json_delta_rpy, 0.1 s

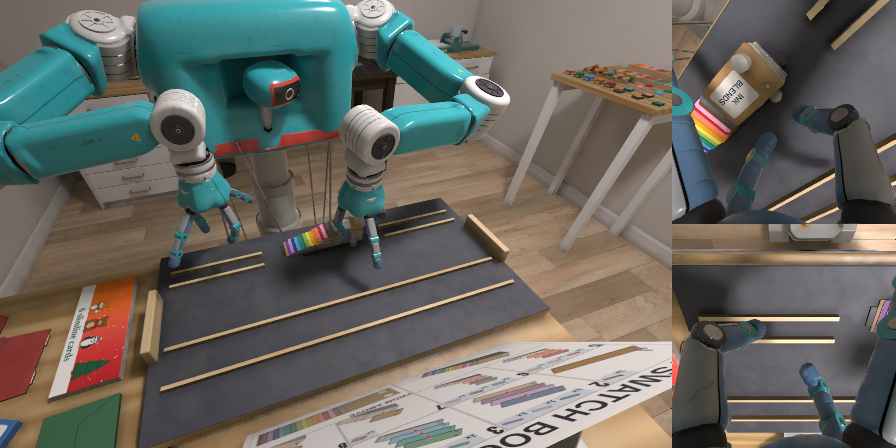R 345 -143 103, 0 0 -100, 71 71 0, 45, tips 0 -29 123, 96 0 108, 0 29 123, -96 0 108. L 394 115 76, -12 0 -99, 0 100 0, 23, tips 0 18 123, 98 0 107, 0 -18 123, -95 0 108. Base. Camera 825 -70 495, -72 23 -65, 31 95 -1

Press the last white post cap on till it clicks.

{"left": {"position": {"x": 0.0, "y": 0.0, "z": -1.3}, "grip": 0.19}}
